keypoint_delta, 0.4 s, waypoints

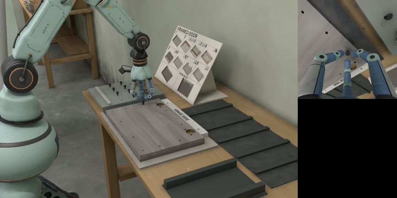R -62 644 1446, 1 100 -1, 78 0 62, 22, tips 0 -19 146, 16 10 146, -16 10 146. Base. Camera 699, -2 41 91, 100 5 0

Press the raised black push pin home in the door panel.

R500500500506500505494500495t500504500i497498500m503498500 B500500500
